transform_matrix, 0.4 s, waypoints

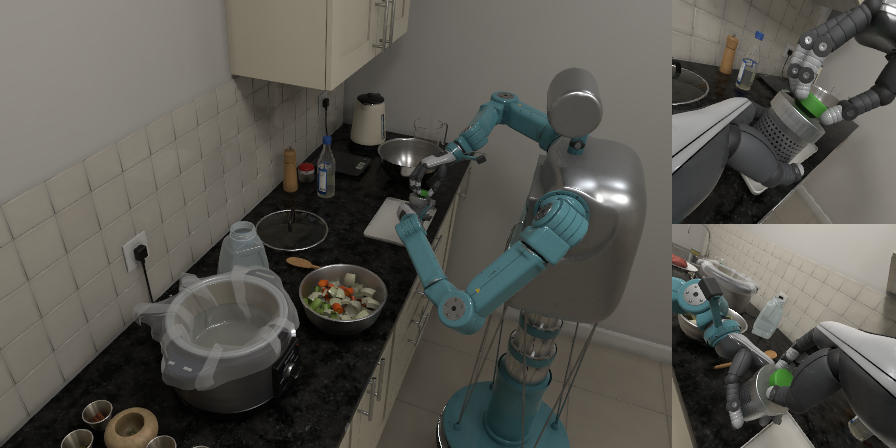R 420 -25 1138, 13 39 -91, 81 50 32, 26, tips 13 26 124, 19 64 125, 6 70 126. L 414 -29 1058, -41 -82 -40, -91 42 5, 39, tips 15 -24 124, 21 -86 125, 4 -71 126. Base. Camera 137 1398 1947, 31 -78 -55, -92 -39 3
right matrix: -0.577 0.807 0.126 0.420 0.778 0.496 0.386 -0.025 0.249 0.321 -0.914 1.138; gripper: 0.026; thumb: 0.013 0.026 0.124; index: 0.019 0.064 0.125; middle: 0.006 0.070 0.126
left matrix: -0.126 -0.906 -0.405 0.414 -0.385 0.421 -0.821 -0.029 0.914 0.053 -0.402 1.058; gripper: 0.039; thumb: 0.015 -0.024 0.124; index: 0.021 -0.086 0.125; middle: 0.004 -0.071 0.126
base: 0.000 0.000 0.000

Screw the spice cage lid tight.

right matrix: -0.566 0.815 0.125 0.421 0.785 0.487 0.383 -0.026 0.252 0.315 -0.915 1.138; gripper: 0.010; thumb: 0.017 0.063 0.108; index: 0.020 0.043 0.116; middle: 0.005 0.053 0.119
left matrix: -0.128 -0.906 -0.404 0.414 -0.388 0.420 -0.820 -0.028 0.913 0.052 -0.405 1.058; gripper: 0.024; thumb: 0.016 -0.039 0.121; index: 0.021 -0.076 0.124; middle: 0.004 -0.065 0.124
